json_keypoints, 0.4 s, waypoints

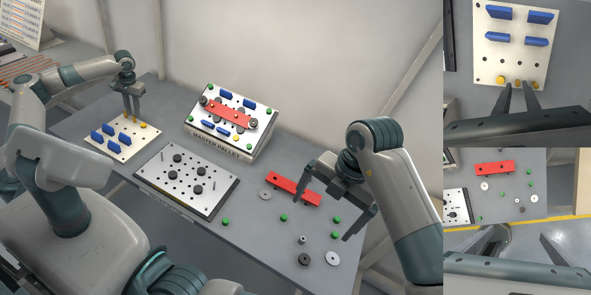R 402 -421 312, 0 0 -100, -25 -97 0, 128. L 618 448 69, 0 0 -100, -26 97 0, 30. Base. Camera -45 -347 867, 64 31 -71, 52 -85 9
{"right": {"points": [401.5, -420.4, 432.5, 420.1, -349.2, 312.2, 383.5, -492.6, 312.7]}, "left": {"points": [618.1, 447.5, 188.7, 611.4, 471.8, 68.8, 624.5, 423.6, 68.7]}, "base": [0.0, 0.0, 0.000]}

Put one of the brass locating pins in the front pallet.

{"right": {"points": [401.6, -420.3, 432.5, 420.2, -349.1, 312.3, 383.5, -492.5, 312.7]}, "left": {"points": [618.6, 448.5, 158.6, 612.0, 472.8, 38.6, 625.1, 424.5, 38.6]}}
